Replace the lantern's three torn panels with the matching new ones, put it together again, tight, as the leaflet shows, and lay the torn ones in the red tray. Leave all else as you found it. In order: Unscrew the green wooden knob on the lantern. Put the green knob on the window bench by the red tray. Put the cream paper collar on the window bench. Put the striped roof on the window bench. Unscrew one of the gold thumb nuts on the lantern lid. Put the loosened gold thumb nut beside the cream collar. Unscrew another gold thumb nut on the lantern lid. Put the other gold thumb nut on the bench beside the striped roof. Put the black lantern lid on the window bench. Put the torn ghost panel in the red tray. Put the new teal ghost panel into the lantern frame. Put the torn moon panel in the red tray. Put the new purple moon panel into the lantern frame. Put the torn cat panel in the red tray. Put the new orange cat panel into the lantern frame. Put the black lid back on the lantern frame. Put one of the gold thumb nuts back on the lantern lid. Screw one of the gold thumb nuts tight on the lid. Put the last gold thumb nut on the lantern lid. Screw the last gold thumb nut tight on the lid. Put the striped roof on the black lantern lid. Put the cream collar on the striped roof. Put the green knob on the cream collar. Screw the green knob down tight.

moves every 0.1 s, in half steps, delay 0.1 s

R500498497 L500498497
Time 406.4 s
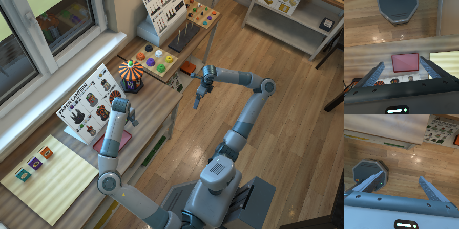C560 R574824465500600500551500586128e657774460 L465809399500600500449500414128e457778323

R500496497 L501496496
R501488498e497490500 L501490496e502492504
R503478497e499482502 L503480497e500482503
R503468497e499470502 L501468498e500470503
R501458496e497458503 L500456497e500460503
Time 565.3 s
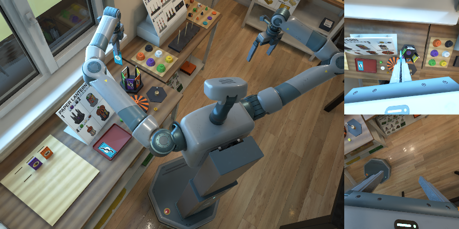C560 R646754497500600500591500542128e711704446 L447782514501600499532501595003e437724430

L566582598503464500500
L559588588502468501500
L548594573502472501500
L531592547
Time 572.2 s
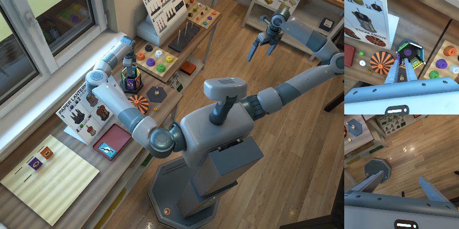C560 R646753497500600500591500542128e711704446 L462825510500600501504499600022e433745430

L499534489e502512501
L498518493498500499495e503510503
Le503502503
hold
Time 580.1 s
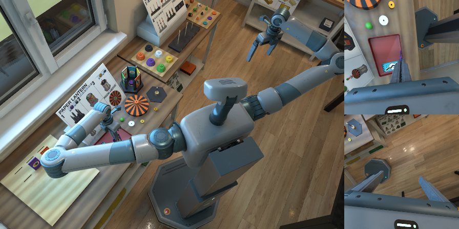C560 R646754497500600500591500542128e711704446 L450838402517598487581479445003e407751335

L499538502
L499530502503500500540
L498520499503500500540
L500510497502500501540
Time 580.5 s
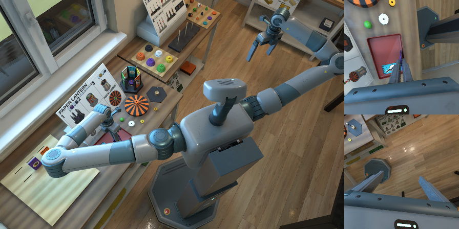C560 R646754497500600500591500542128e711704446 L450844403517598488580479444023e407754336

L500502497500500500531
hold
L500498500500500500500
L499502502
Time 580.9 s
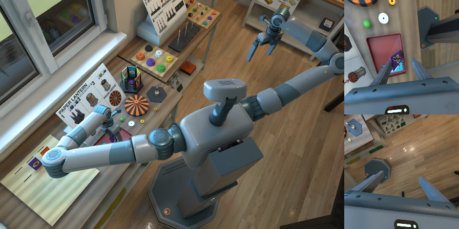C560 R646754497500600500591500542128e711704446 L450845402517598488580479444070e407754335

L484514510
L470530519
L459544526
L458552527
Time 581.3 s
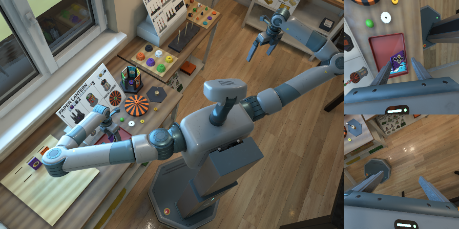C560 R646754497500600500591500542128e711704446 L447848404517598488580479444070e406755337

L462556523
L466554521
L472552518
L474546518
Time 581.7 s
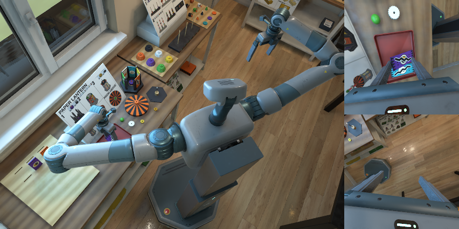C560 R646754497500600500591500542128e711704446 L441857408517598487580479444070e406758341

L478542513
L481538510
L486526507
hold
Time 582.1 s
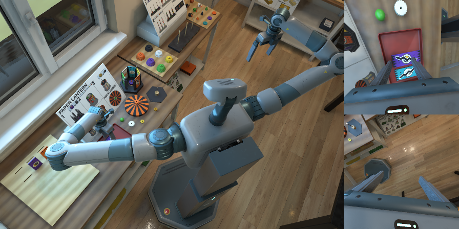C560 R646754497500600500591500542128e711704446 L437864411517598487580479444070e406761345

hold
hold
L501498498
hold
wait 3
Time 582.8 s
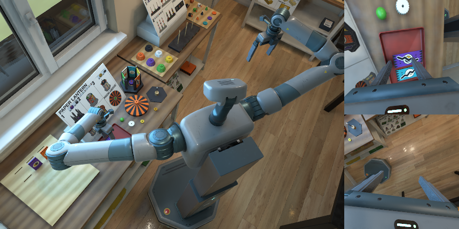C560 R646754497500600500591500542128e711704446 L437865411517598488580479444070e406761345

hold
L501466498e498484496
L497430497500500500494e499472483
L476398488502500501500e501458459
L450386476502500504490
L425388462503500505500
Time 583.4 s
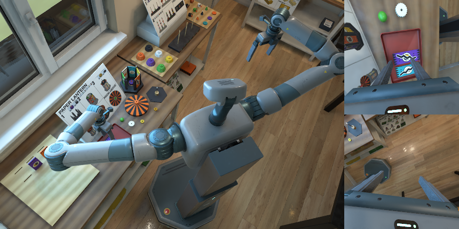C560 R646754497500600500591500542128e711704446 L436856411517598488580480444064e406758343

L410394452503500505493
L399402446503500505500
L392412442503500505492
L386428439505500507500
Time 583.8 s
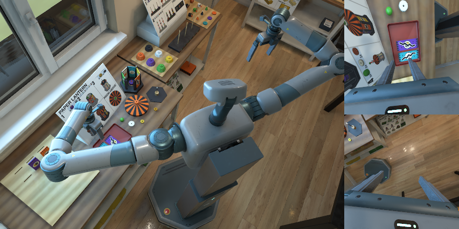C560 R646754497500600500591500542128e711704446 L422839405514599490581483444048e408751329

L377446437503500508492
L371466435503498508500
L366482433503498508495
L365492430503500508500
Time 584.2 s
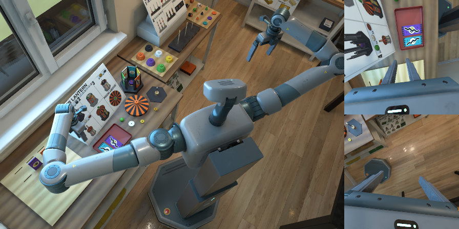C560 R646754497500600500591500542128e711704446 L403829395510599493582488444032e412748318

L367498428503500508500
L367502428503500508500
L365506430503500508496
L364508431503500508500
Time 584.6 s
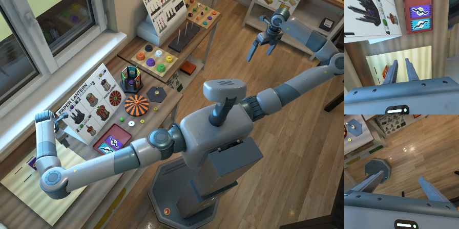C560 R646753497500600500591500542128e711704446 L381829384507600495582491444027e414747313

L363510433503500508500
L367510434503500508500
L373510436505500510500
L392512445
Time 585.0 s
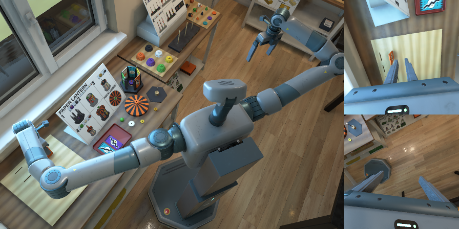C560 R645753497500600500591500542128e711704446 L359830374504600498582495444023e413747314

L414516456502498507503
L442522472500500506500
L465524483500500506496
L484520491
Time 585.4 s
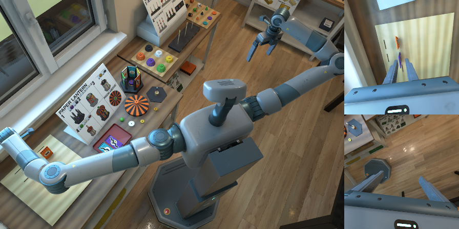C560 R645753497500600500591500542128e711704446 L344833366502600500583498444026e411749319

L494510495
hold
hold
hold
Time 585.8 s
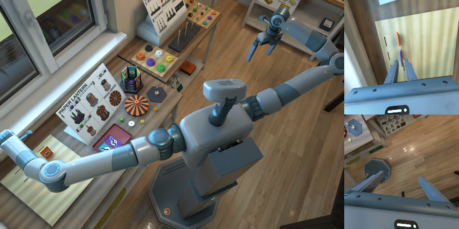C560 R645753497500600500591500542128e711704446 L341836365500600500583500444022e411749320

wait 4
L503496500
hold
hold
L504522498
L506546500
L504554498
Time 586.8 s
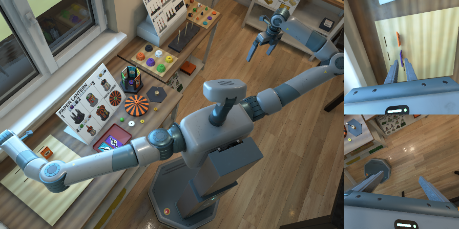C560 R645753497500600500591500542128e711704446 L341837365500600500583500444022e411749320

L504544498
L503524497
hold
hold
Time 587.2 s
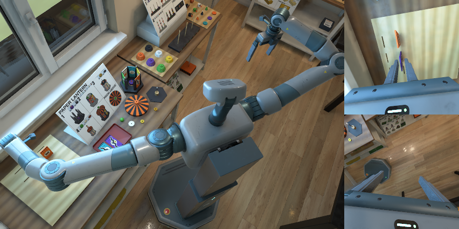C560 R645753497500600500591500542128e711704446 L342844365500600500583500444022e410751322

hold
L501498498500500500478
hold
hold
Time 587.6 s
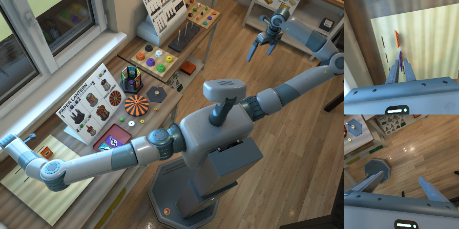C560 R645753497500600500591500542128e711704446 L342845365500600500583500444004e410751322

hold
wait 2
L502470501
L502444501
L502420501
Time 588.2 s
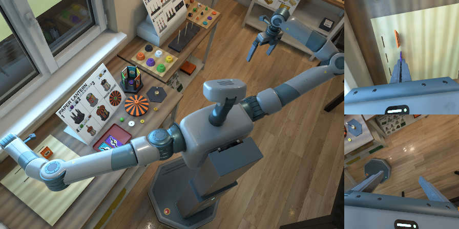C560 R645753497500600500591500542128e711704446 L342844365500600500583500444003e410751322

L501410498
L503404497
L503402497
L503402500
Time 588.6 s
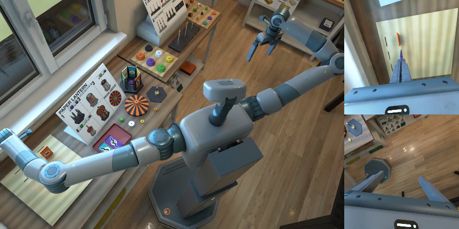C560 R645753497500600500591500542128e711704446 L342831365500600500583500444003e411748319

L504404501
L514406512500502500500
L528408526500506500500
L548410552500512500500
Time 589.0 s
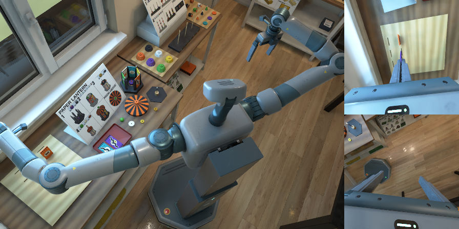C560 R645753497500600500591500542128e711704446 L342816366500600500583500444003e412746317

L567410573500518500500
L577410589500520500500
L581412596498522499500
L583412597498522499500
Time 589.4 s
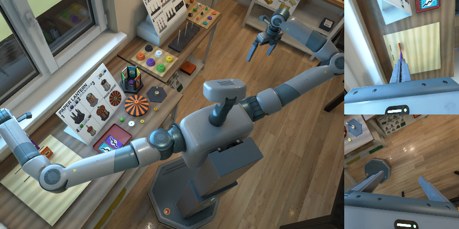C560 R645753497500600500591500542128e711704446 L351801376499600500578501437003e412745317

L583412597498522499500
L584412595501522498500
L585414594501522498500e484490562
L588420597501524498500e483486569
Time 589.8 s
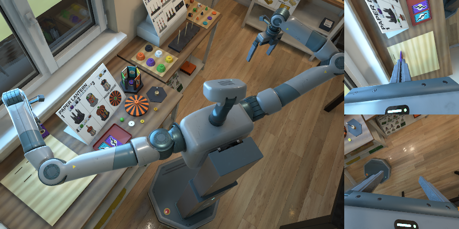C560 R645753497500600500591500542128e711704446 L364787392499600499569500428003e409745324

L590430601500524500500e481484578
L595448605498524499500e484484581
L597464609498522499500e484488586
L600478611501522498500
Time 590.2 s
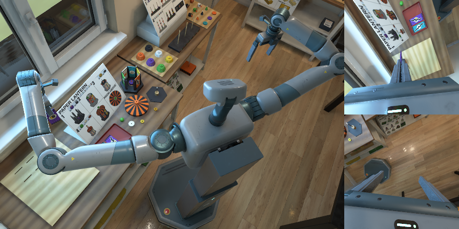C560 R646754497500600500591500542128e711704446 L378776408499600500559500420003e406743335

L600488614501522498500e490490589
L600496614501524498500e494480587
L600500614501524498500e497468592
L600504614501522498500e501462591
